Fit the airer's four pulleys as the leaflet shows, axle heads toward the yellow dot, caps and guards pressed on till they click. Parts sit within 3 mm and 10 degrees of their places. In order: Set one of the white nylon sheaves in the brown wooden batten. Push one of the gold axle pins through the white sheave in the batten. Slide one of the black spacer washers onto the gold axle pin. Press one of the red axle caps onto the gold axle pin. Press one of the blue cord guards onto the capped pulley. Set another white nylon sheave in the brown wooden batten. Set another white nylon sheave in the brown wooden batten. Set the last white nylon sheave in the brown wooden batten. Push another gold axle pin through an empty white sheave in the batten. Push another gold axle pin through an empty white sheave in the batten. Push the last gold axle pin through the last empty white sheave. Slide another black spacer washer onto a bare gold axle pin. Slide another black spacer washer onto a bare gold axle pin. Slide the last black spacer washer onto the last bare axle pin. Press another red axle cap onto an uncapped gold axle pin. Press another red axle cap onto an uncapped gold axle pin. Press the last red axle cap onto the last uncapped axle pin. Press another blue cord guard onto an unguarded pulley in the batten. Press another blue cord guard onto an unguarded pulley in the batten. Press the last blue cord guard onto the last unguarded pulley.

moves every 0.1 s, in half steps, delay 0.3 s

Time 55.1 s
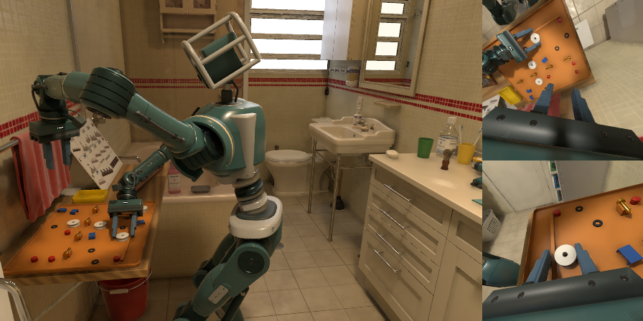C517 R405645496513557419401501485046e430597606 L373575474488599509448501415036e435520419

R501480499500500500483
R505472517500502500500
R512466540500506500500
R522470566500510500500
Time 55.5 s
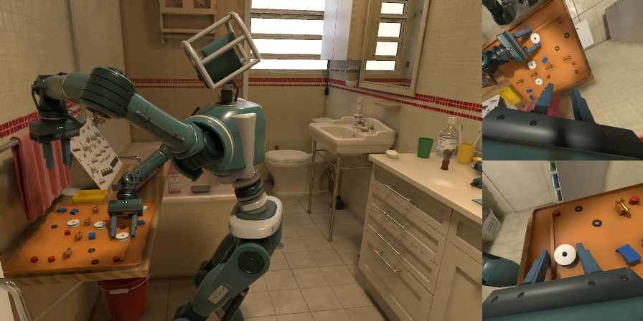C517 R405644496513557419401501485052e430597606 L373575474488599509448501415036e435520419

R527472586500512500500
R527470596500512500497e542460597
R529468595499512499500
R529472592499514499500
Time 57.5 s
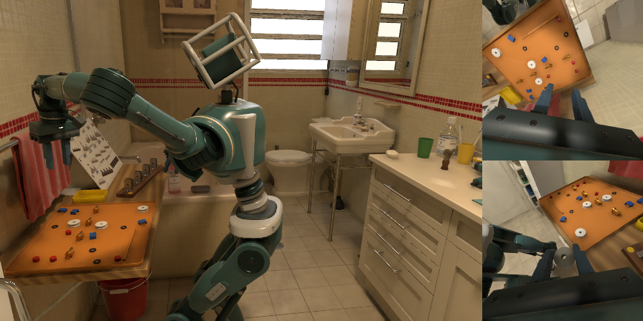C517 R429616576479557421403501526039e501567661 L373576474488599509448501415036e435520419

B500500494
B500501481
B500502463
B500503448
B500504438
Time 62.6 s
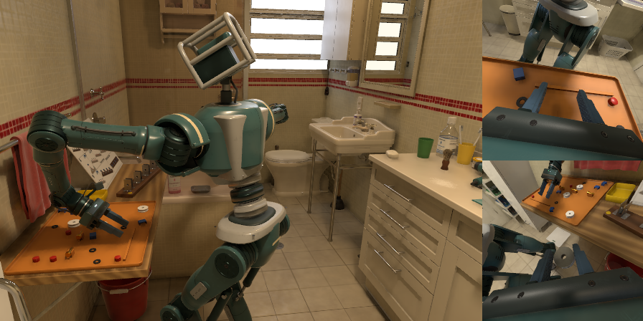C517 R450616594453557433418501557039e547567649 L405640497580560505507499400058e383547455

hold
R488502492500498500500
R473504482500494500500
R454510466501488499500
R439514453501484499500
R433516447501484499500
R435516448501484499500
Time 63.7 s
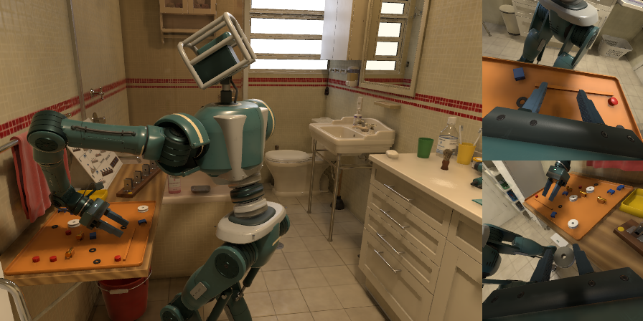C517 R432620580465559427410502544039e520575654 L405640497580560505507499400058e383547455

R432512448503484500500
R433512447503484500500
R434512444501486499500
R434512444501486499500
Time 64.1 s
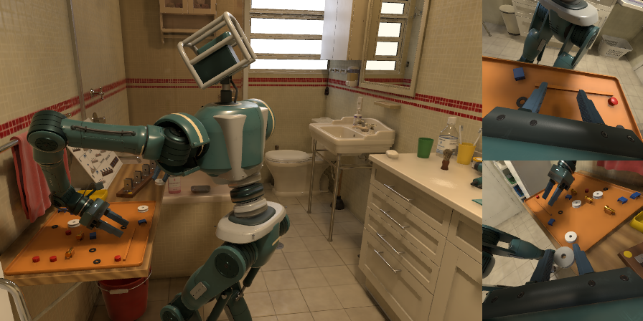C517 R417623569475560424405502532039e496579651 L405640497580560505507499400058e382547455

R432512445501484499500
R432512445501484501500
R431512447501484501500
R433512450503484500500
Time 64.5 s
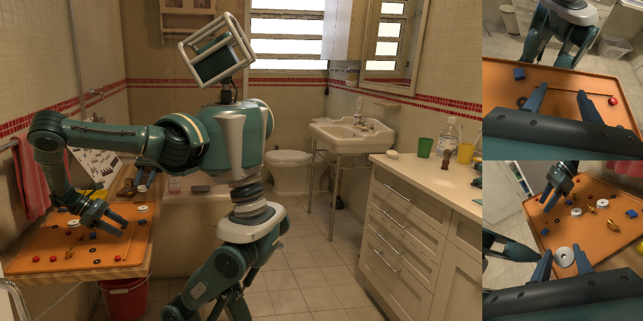C517 R402626557486561422402503521039e476583641 L405640497580560505507499400058e382547455

R443522457503488500500
R456534467503492500500
R475544482500494500500
R489544494
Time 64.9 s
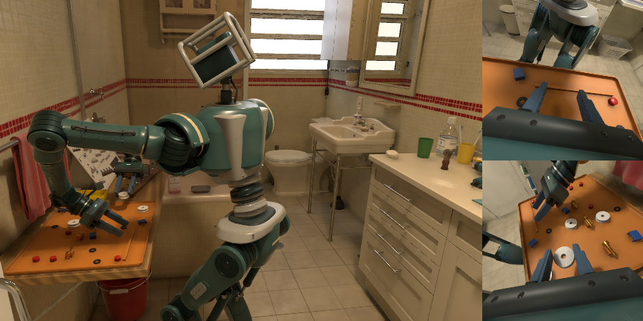C517 R388628545496562422400503508039e458586625 L405640497580560505507499400058e382547455

R497540500
R501532501
R503518500
hold
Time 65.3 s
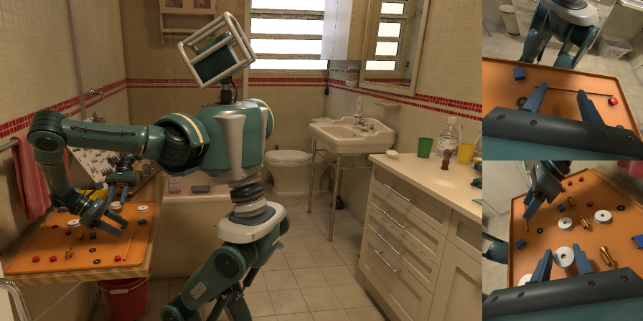C517 R383637542498562422400503504039e452590615 L405640497580560505507499400058e382547455

R500500500
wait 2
R499504501
R499510501
R499512501
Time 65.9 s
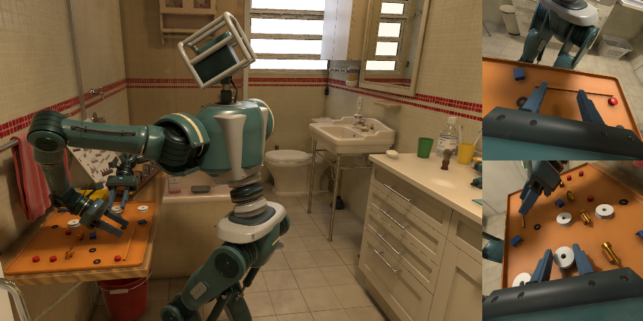C517 R383641542498562422400503505039e453592614 L405640497580560505507499400058e382547455

R500512500501502499500
R500508500
R500504500500500500519
hold
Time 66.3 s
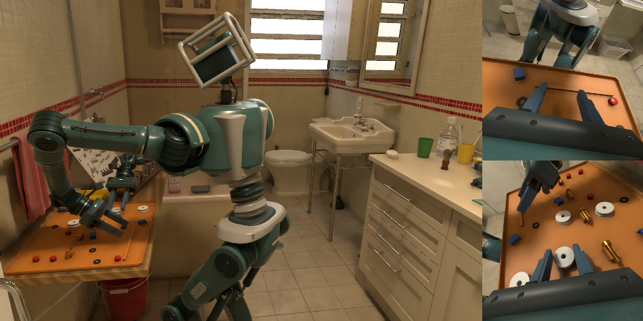C517 R383642542498562422400503505039e453593613 L405640497580560505507499400058e382547455

hold
hold
R500498500
R499494501497500503500
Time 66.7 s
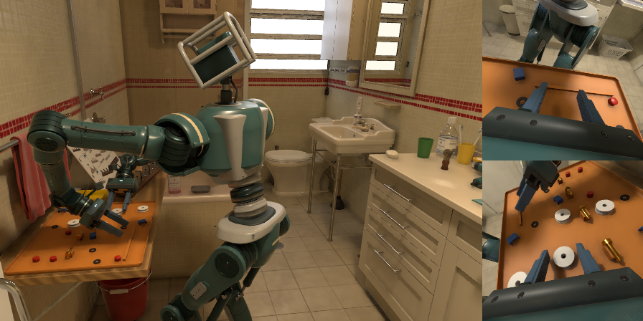C517 R383643542498563422400503505057e453593613 L405640497580560505507499400058e382547455

R500488503494500503500
R500488503491500502500
R500490503491500502500
hold
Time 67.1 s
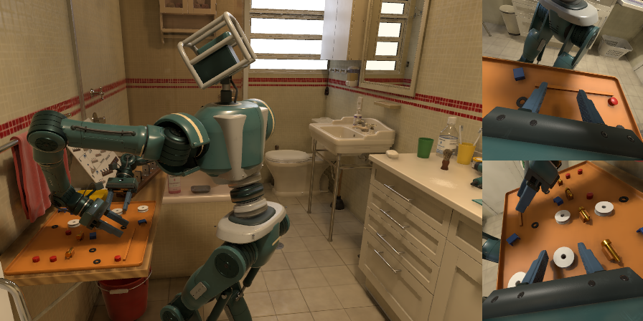C517 R383642542497561421400502505058e453593613 L405640497580560505507499400058e382547455

R500498500499500501500
hold
hold
hold
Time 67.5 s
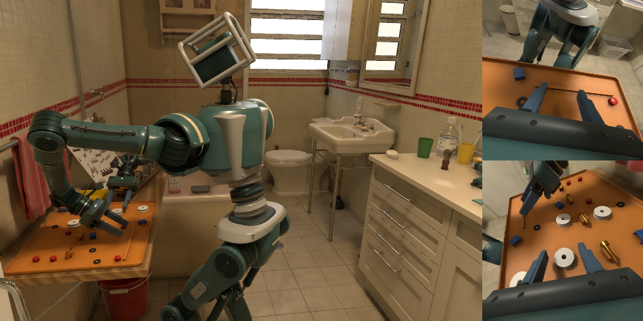C517 R383641542497558418400501505058e454594614 L405640497580560505507499400058e382547455

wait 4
R500508500
R500516500
R500522500
R500520500
R500512500
R500504500
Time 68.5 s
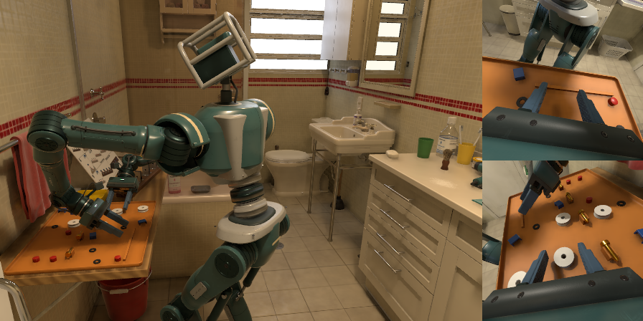C517 R383642542496558418400501505058e454595613 L405640497580560505507499400058e382547455

hold
R500500500500502500478
hold
R500500500500500500500
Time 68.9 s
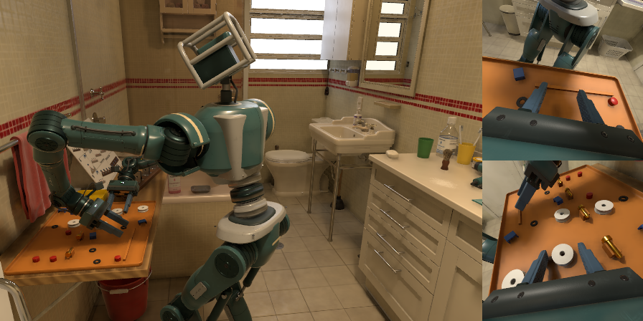C517 R383645543496558418400501505058e454597612 L405640497580560505507499400058e382547455

hold
hold
hold
R500500500500500500496
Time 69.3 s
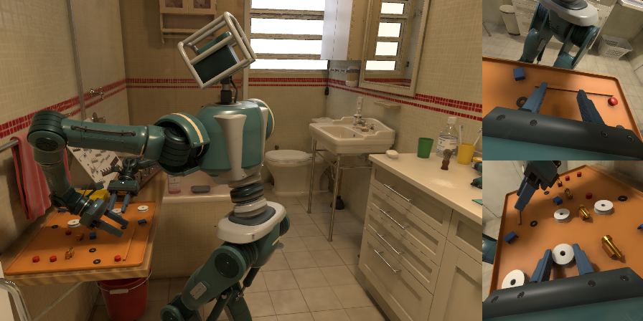C517 R383645543496558418400501506039e455597613 L405640497580560505507499400058e382547455

hold
R501492501 L497496500500502503478
R501476504 L489488497500506506500
R503456519e501472528 L476474497499514511500
R505442541504502499500 L462458499499522517500
R509442564513504499500 L452450500500528521500
R517454579523508498500 L444450497503532521500
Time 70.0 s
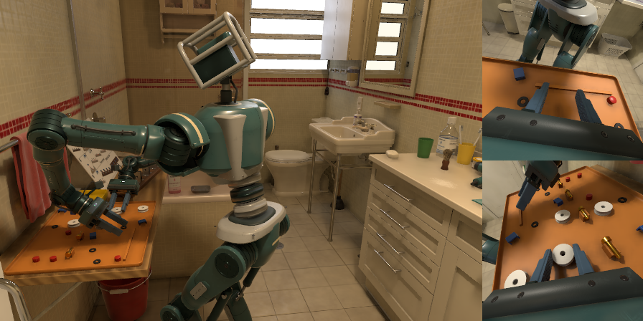C517 R383643543496558418400501506039e455596614 L404639497579561503505499400047e383546455

R522462585531510496500 L441450494504532523500e513470496
R525464585534512496500 L440446493504532523500e515474487
R527464584536512495500 L442446493506532522500e516470491
R528466579534512493500 L444448494507530520500
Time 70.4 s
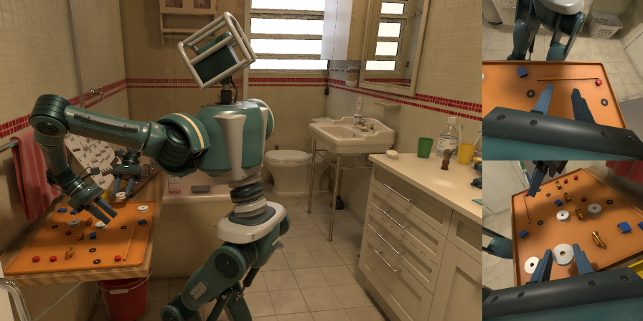C517 R385632555493565424400501509039e458585625 L394629497569572490486499401036e385537458

R527468578533510492500 L452458495508526517500
R526470576533510492500 L466470495506518513500
R519474566527510494500 L480482499502510509500
R513482547520506495500 L493492501500504503500
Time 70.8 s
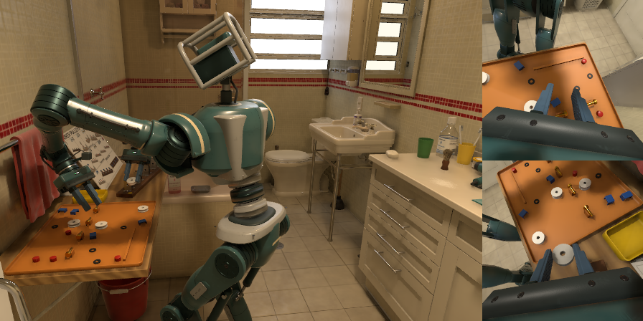C517 R391624573490582444402500519039e464570636 L382617496552583479463500407036e388531456

R508490527510504496500 L499498501
R504494510504502499500
hold
hold
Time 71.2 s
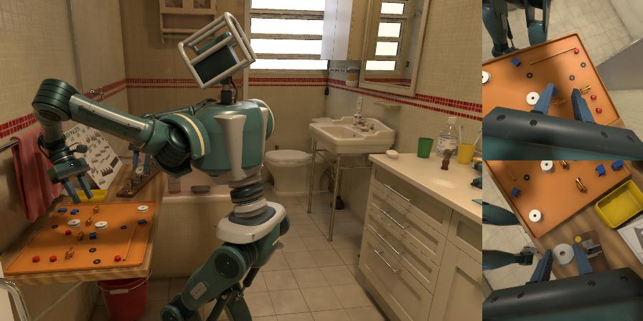C517 R395618587490592462403500525039e468560640 L377612496545587477455499411036e390528455

hold
hold
B500500501
B500500510
B500500525
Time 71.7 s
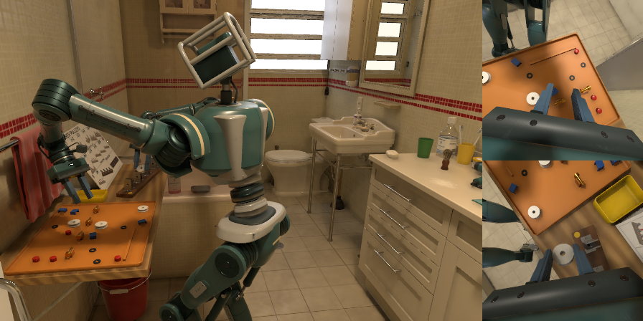C517 R396617588490593464404500526039e469559640 L377613496545586477455499411036e390528455

B500500543
B501499556
B501499564
B501500566
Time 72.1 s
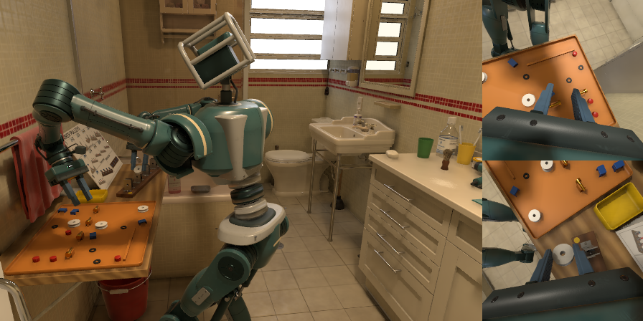C517 R393617583492593463402500522039e465559639 L378613490546586479460499409036e392528452

B500500564
B500500554
B500499541
B500500524
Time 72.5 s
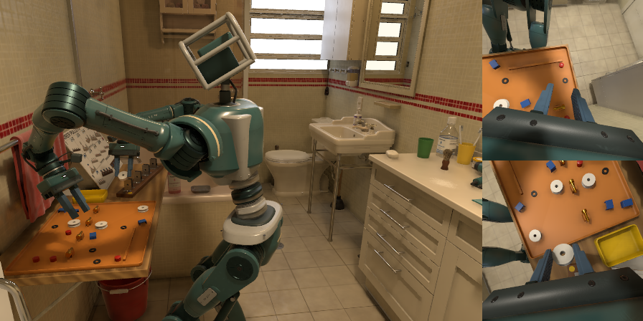C517 R383617563499593463400500503039e444559632 L386613469549586488478499403036e406528434

hold
hold
hold
hold
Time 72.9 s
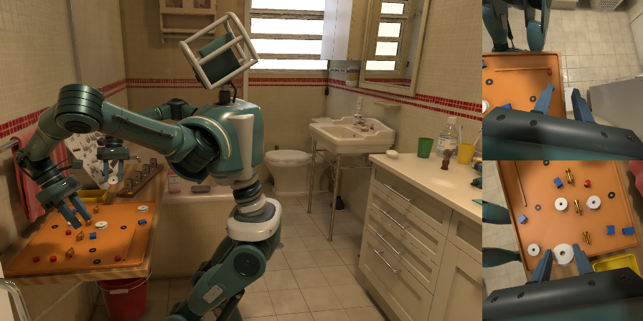C517 R379617551503593463400500492039e431559625 L393613458550586494488500401036e418528424

hold
R499500511504502502500
R500500527510504502500
R499496547517506501500
R497494565524508500500
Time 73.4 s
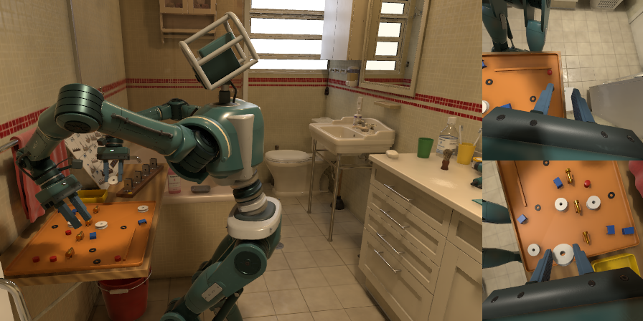C517 R379617551503593463400500492039e431559625 L393613458550586493488499401036e418528424

R496494576530510500500
R498498582533512500500
R500494584534512499500
R501492585534512499500
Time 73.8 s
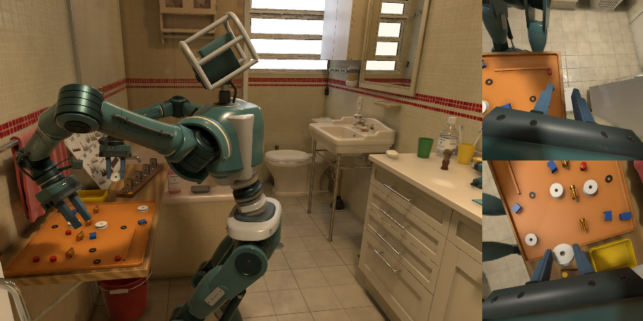C517 R379617561501597474400500497039e433556627 L393613458550586493488499401036e418528424

R500494584533512498500
R497500581531512499500e504476499
R495518572527510497500
R497536556521506497500
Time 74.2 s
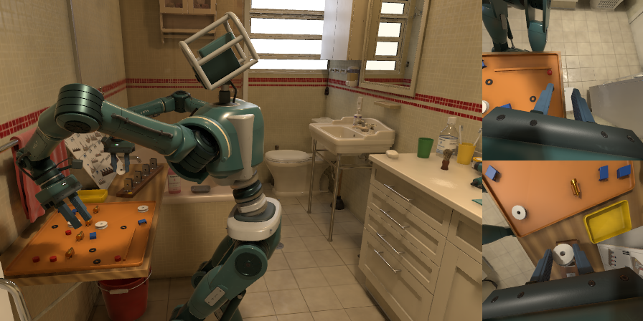C517 R379615578500600498400500505039e435550629 L393613458550586493488499401036e418528424

R498540531513504499500
R498530510
R500518500
hold
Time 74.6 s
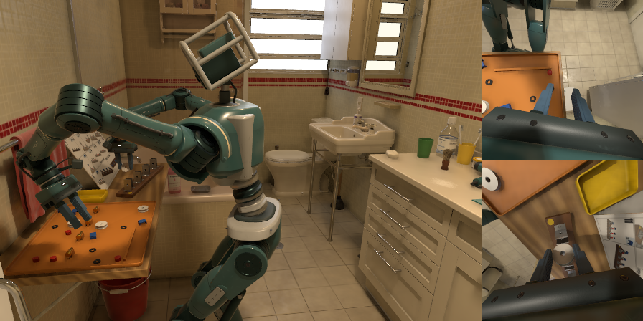C517 R378619593502598517401500512039e435549629 L393613458550586493488499401036e418528424

hold
hold
hold
hold
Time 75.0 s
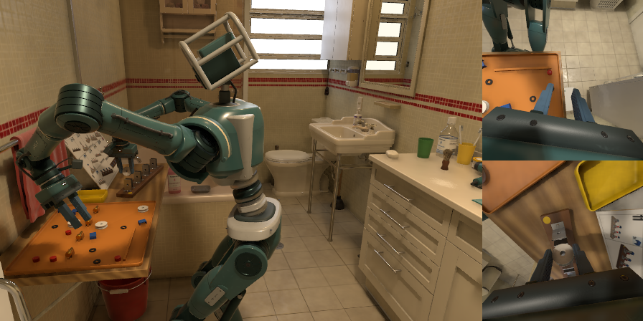C517 R378623595502598519401499513039e435550629 L393613458550586493488499401036e418528424

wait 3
R501508499
R503514497499500499500
R504516499
R503514503501500499500
R503510503507500499500
R500508500514500498500
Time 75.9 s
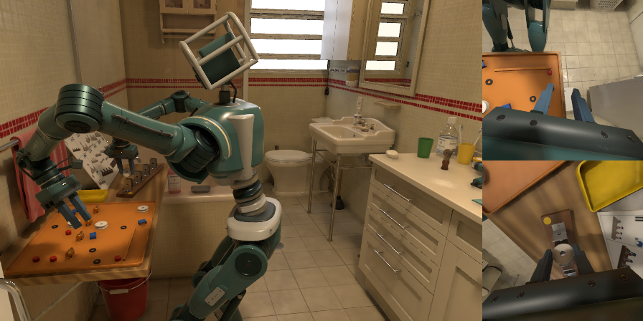C517 R378624594502598519401500513039e435551629 L393613458550586493488499401036e418528424

R500506497524500497500
R499508496533500498500
R499512496537500496500
R500516497536500495500
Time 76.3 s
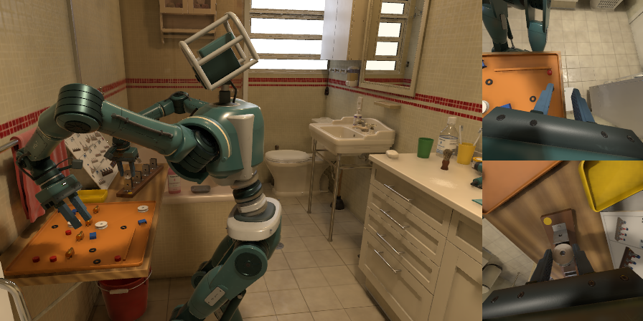C517 R379627594503597524401500513039e433552627 L393613458550586493488499401036e418528424

R499526496531500496500
R499536496524500497500
R497538497
R497532500503498500500
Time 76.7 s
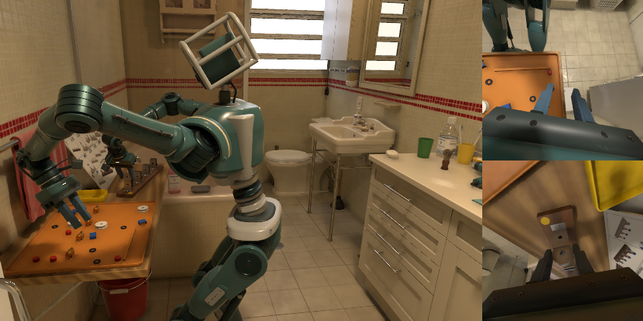C517 R379629593506588547401500513039e426552615 L393613458550586493488499401036e418528424

R499518501
R500506500500500500500
hold
hold
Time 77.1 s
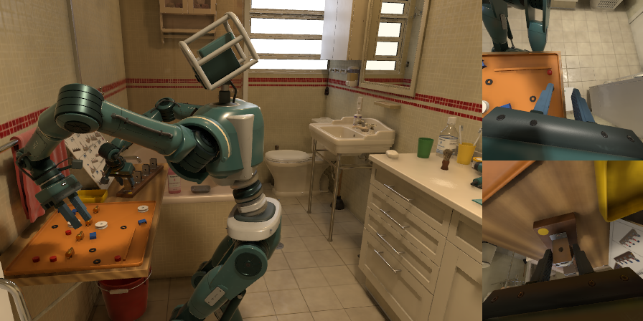C517 R378636593507582557401500513039e423557608 L393613458550586493488499401036e418528424

R500500500500500500514 L498502504500504503500
R500498500500500500513 L494506508501510507500
R499486499 L488510516504520513500
R499468499500500500484 L483514520506526519500
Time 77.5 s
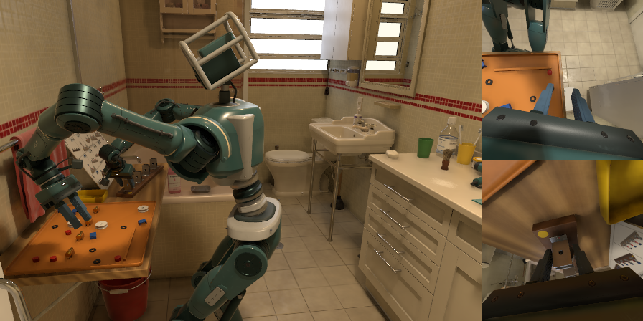C517 R378637593507582557401500513040e423558608 L393613458550586493488499401036e418528424

R502440496497500500500 L483514523506530522500
R509422495494500500500 L483514526506530522500
R530432489483502502500 L482516527509530522500
R549458483471502504500 L480516526510530520500
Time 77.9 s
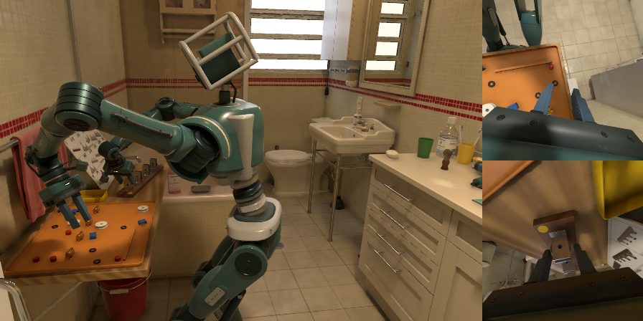C517 R378632593507582557401500513038e423556608 L390615462539591489472500404036e418527425

R559472482464504505500 L482516525512530519500
R561476481463504504500e551480572 L482516525513530521500
R558478480463504504500 L479516524515530519500
R553480482466504504500 L479514524516532518500
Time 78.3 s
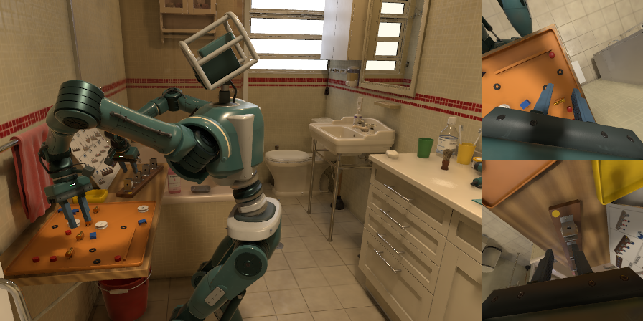C517 R385620590505590544401499514036e428547617 L386618468522597488451500413036e417526427

R540484485473504503500 L480514523515532516500
R526488490483502502500 L482514525516530515500
R513494494492500500500 L482514525519530515500
R504500499497500500500 L482516522519530515500
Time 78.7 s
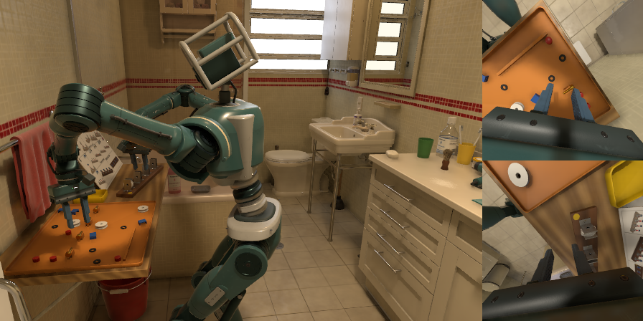C517 R397615586503598519401500517036e439545632 L382621473506600495432501426036e418528425

L483516523518530514500
L483516526519530512500
R500500500 L483516526521530511500
L480514526522530510500
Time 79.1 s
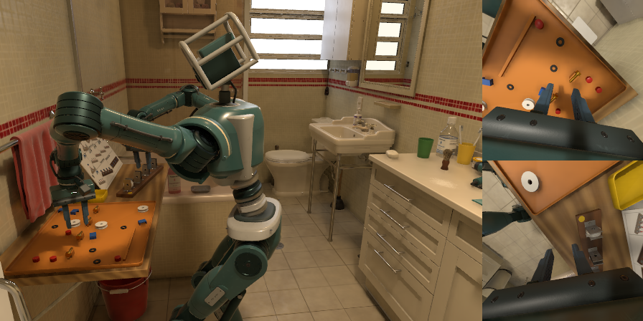C517 R400614585502599514401500517036e443545636 L378624479495600508418501443036e418531422

L479514524521530508500
L480518523522530507500e495518497
L483530526521528505500e484510512
L483540529518526505500e473512524
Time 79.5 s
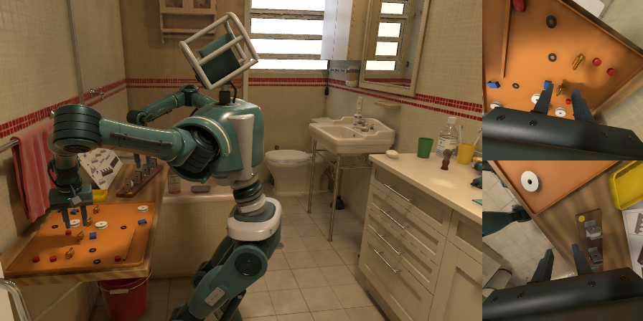C517 R400614585502599514401500517036e443545636 L375627484492597525407501464036e418537418

L489542526511516503500e472510528
L496536520e478508523
L501520510e486504515
L501508504500500500500e496502504
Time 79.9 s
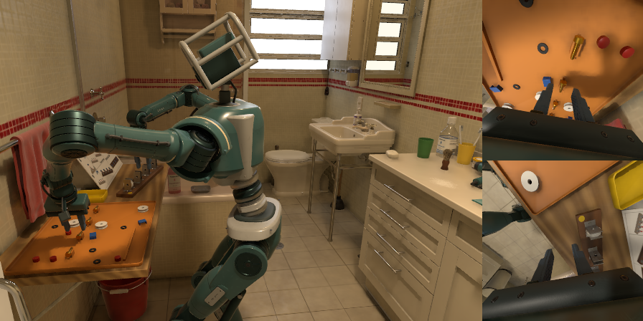C517 R400614585502599514401500517036e443545636 L371633490495592539401501483036e415541420

hold
hold
hold
hold
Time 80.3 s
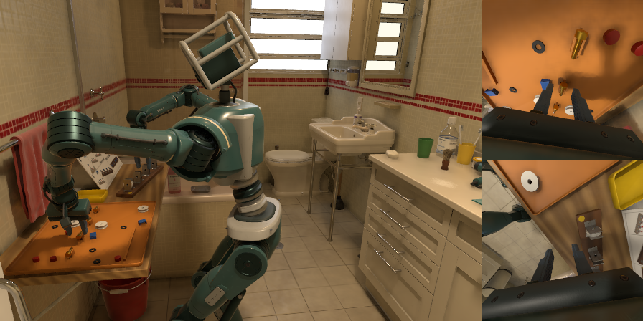C517 R400614585502599514401500517036e443545636 L371637492495592540401501484036e412542424

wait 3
L499508499
L497518500
L499524501
L499522501
L500514500
hold
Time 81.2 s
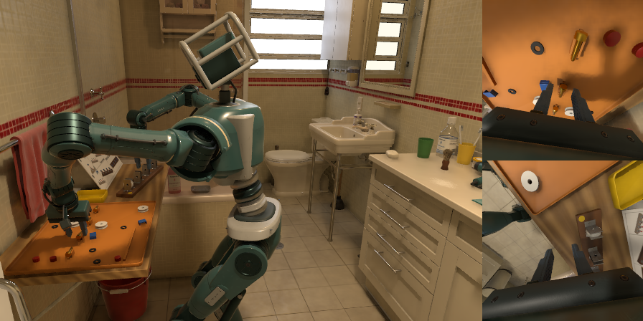C517 R400614585502599514401500517036e443545636 L371639492495592540401501484036e411543424

hold
hold
L499504499
L497508500501500501474
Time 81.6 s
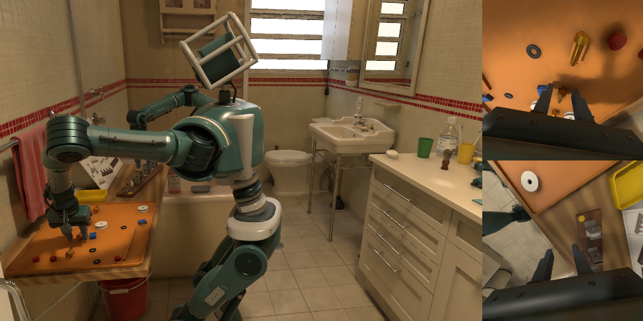C517 R400614585502599514401500517036e443545636 L371642492495592540401501484036e410544425

L497508500
hold
hold
hold
hold
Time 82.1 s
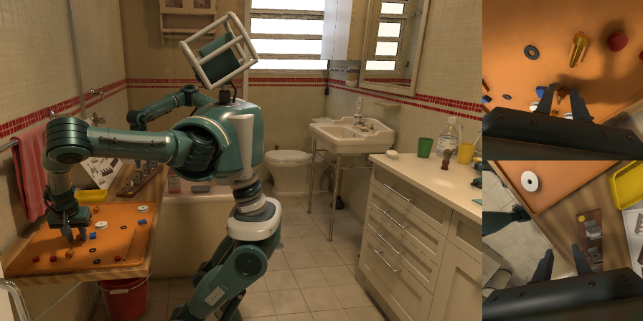C517 R400614585502599514401500517036e443545636 L371643492494591540401501484026e410545425

hold
L500500500500500500494
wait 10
L500488500
L501474499
L502454496
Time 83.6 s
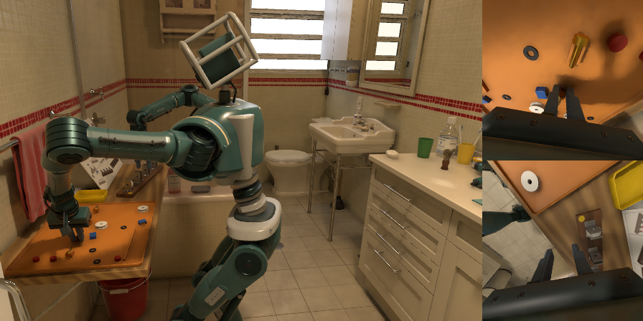C517 R400614585502599514401500517036e443545636 L371643492494591540401501484015e410545425

L500436497
L493428519500498500500e513462502
L488430543500496497500e497458527
L486436556499496499500e490462536
